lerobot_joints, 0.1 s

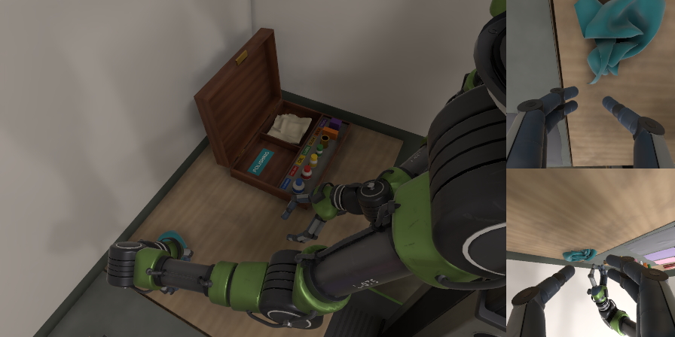R joints -67 -26 108 -60 -70 -33, 329 35 173, 53 52 -67, -70 71 0, 45, tips 0 -32 145, 12 30 146, -12 32 147. L joints 15 18 64 38 -97 71, 533 266 101, -4 -2 -100, -8 -100 3, 35, tips 0 26 145, 12 -26 146, -12 -26 147. Torso joints 837. Base. Camera 173 450 983, 32 -52 -79, -87 -49 -3
{"right_j1.pos": -67.2, "right_j2.pos": -25.9, "right_j3.pos": 108.2, "right_j4.pos": -60.1, "right_j5.pos": -69.7, "right_j6.pos": -33.1, "right_grip.pos": 36, "right_thumb_x.pos": 0.0, "right_thumb_y.pos": -31.6, "right_thumb_z.pos": 145.2, "right_index_x.pos": 11.5, "right_index_y.pos": 30.2, "right_index_z.pos": 146.1, "right_middle_x.pos": -11.5, "right_middle_y.pos": 31.5, "right_middle_z.pos": 147.1, "left_j1.pos": 14.5, "left_j2.pos": 17.6, "left_j3.pos": 63.6, "left_j4.pos": 38.3, "left_j5.pos": -97.5, "left_j6.pos": 71.1, "left_grip.pos": 27, "left_thumb_x.pos": 0.0, "left_thumb_y.pos": 25.8, "left_thumb_z.pos": 145.1, "left_index_x.pos": 11.5, "left_index_y.pos": -25.9, "left_index_z.pos": 146.3, "left_middle_x.pos": -11.5, "left_middle_y.pos": -25.9, "left_middle_z.pos": 146.5, "t1.pos": 836.6, "forward.pos": 0.0, "left.pos": 0.0, "turn_left.pos": 0.0}

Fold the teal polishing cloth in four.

{"right_j1.pos": -67.2, "right_j2.pos": -25.9, "right_j3.pos": 108.2, "right_j4.pos": -60.0, "right_j5.pos": -69.7, "right_j6.pos": -33.1, "right_grip.pos": 36, "right_thumb_x.pos": 0.0, "right_thumb_y.pos": -31.8, "right_thumb_z.pos": 145.2, "right_index_x.pos": 11.5, "right_index_y.pos": 30.6, "right_index_z.pos": 146.2, "right_middle_x.pos": -11.5, "right_middle_y.pos": 31.4, "right_middle_z.pos": 147.2, "left_j1.pos": 15.8, "left_j2.pos": 17.6, "left_j3.pos": 63.1, "left_j4.pos": 40.7, "left_j5.pos": -94.8, "left_j6.pos": 78.6, "left_grip.pos": 21, "left_thumb_x.pos": 0.0, "left_thumb_y.pos": 21.8, "left_thumb_z.pos": 145.1, "left_index_x.pos": 11.5, "left_index_y.pos": -21.9, "left_index_z.pos": 146.3, "left_middle_x.pos": -11.5, "left_middle_y.pos": -20.9, "left_middle_z.pos": 146.5, "t1.pos": 836.6, "forward.pos": 0.0, "left.pos": 0.0, "turn_left.pos": 0.0}
